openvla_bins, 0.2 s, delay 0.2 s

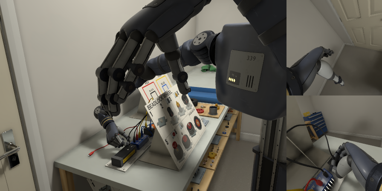R -62 223 1099, 79 61 6, -14 28 -95, 2, tips 19 34 106, 18 57 107, 6 45 63, -10 43 56, -22 42 51. L 8 -2 326, 5 95 31, 89 -18 42, 96, tips 15 12 123, 21 -106 124, 4 -106 125, -13 -107 122, -28 -104 102. Camera 600, -4 -95 -31

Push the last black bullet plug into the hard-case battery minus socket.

128 131 129 128 128 128 0 128 129 127 128 127 128 128 128 128 128 128 128 128 128 128 128 128 128 128 128 128 255 128 128 128 128 128 128 128 128 128 128 128 128 128 128 128
